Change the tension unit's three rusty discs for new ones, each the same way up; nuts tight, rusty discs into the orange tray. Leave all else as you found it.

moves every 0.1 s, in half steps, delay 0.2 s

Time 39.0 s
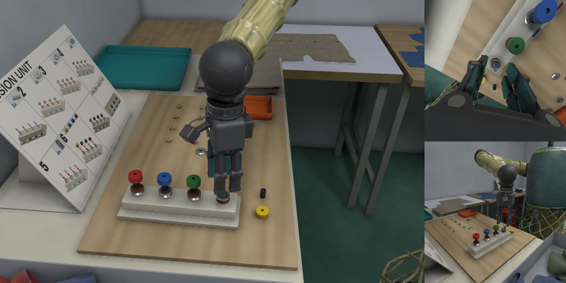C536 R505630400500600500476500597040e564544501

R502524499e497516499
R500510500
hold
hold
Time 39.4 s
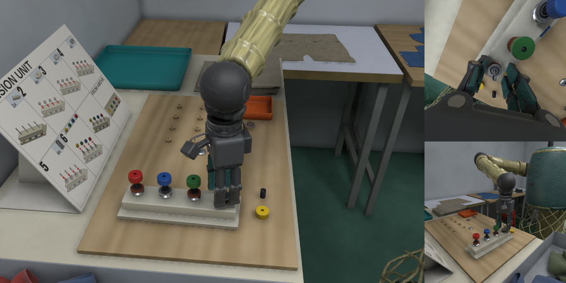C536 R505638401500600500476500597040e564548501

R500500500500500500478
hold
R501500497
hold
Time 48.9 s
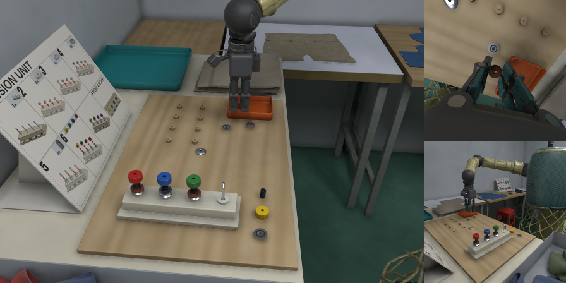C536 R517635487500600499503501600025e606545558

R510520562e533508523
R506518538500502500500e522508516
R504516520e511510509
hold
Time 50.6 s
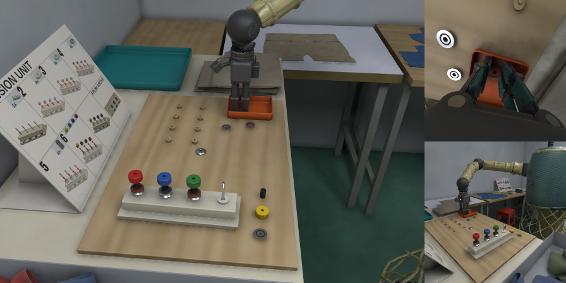C536 R519649504500600500510500600025e615552565

hold
hold
hold
R499486498
R499474498
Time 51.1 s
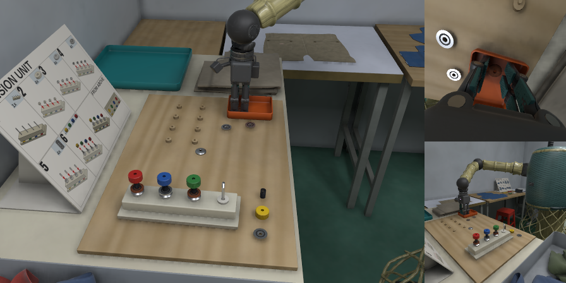C536 R519649504500600500510500600034e615552565

R499464498
R499460496500500500506e504484501
R491458484500506500500e494486494
R483468468502514499500e475486481
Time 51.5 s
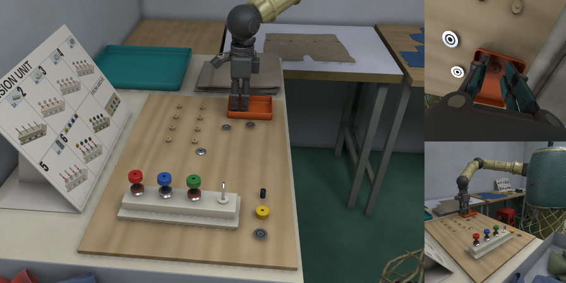C536 R519644504500600500510500600034e615549565

R467480439502520499500e450486464
R453490414500524500500e431494449
R447498404500526500500e424500441
R448502406500526500500e424502436
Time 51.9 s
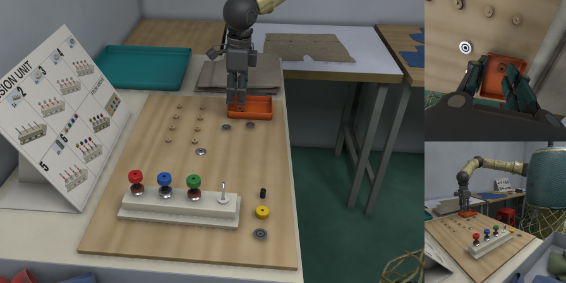C536 R515637497500600500519500598040e610546561

R450502405500526500500e431504436
R450502407500526500500e431504432
R452504411500526500500e438506434
R454506418499526503500e443504435
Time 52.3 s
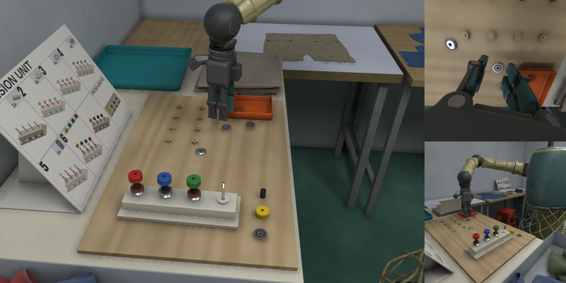C536 R503637477500600500538500593040e594546548

R462510430499522503500e455510445
R469510443501516502500e464510453
R481514462501510502500
R489514480
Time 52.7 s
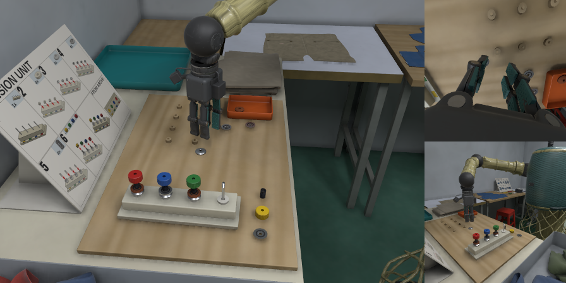C536 R494639459501600500554500584040e582548534

R497510492
R500504500
hold
hold
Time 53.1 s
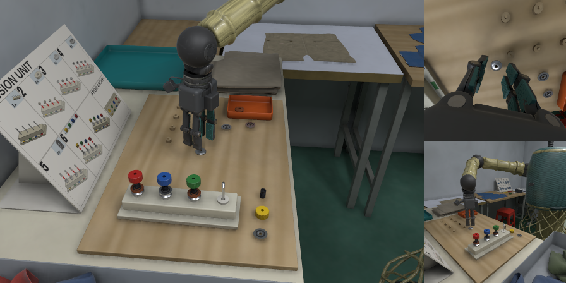C536 R491641454500600500558500582040e578549529

R503510501
R505524503
R505532503
R503534501e498522501
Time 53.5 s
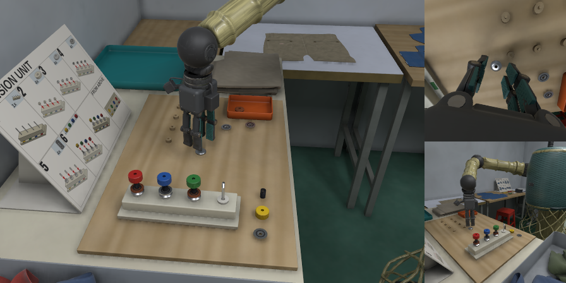C536 R491642454500600500558500582040e578550529

R500526500
R500518500
hold
hold
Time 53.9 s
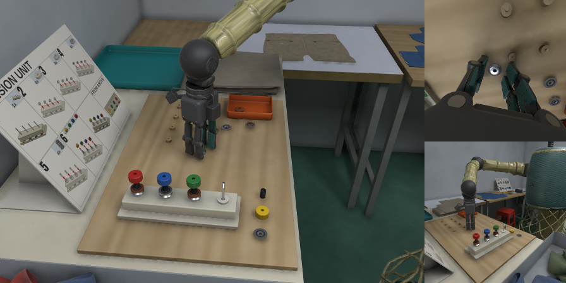C536 R492649454500600500558500582040e578554529

R501502497500500500478
hold
hold
hold
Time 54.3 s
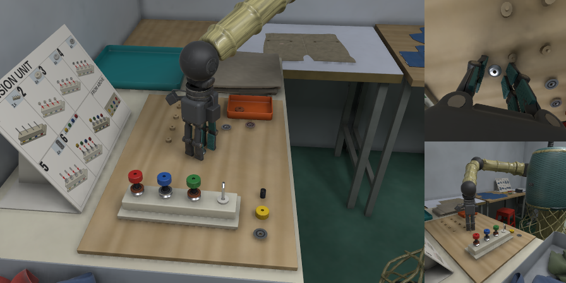C536 R492650454500600500558500582036e578554529

R500504500
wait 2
R500488500
R500474500
R498458501e506482506
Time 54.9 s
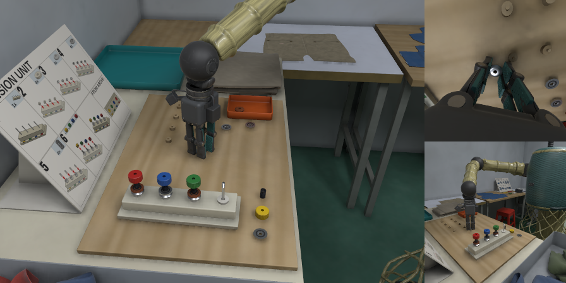C536 R492650454500600500558500582023e578554529

R499450498e506478504
R503452489e501474497
R505456471e497478490
R512460441
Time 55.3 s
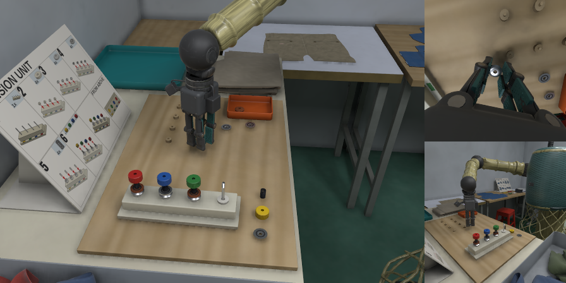C536 R491642454500600500558500582023e579550530

R519464416
R523470404e474480454
R524474401499500498500e474486452
R525474403e476484451
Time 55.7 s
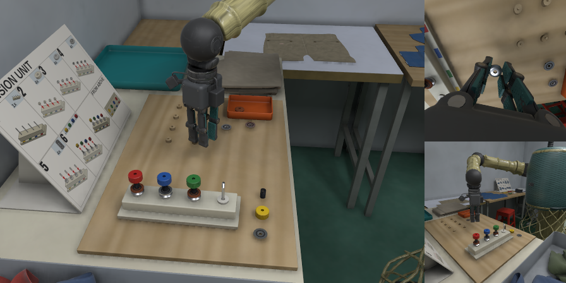C536 R494633443500600500558500582023e576544525

R525472403e477482451
R524476408e477486449
R521478417e480486452
R517484429e481492456
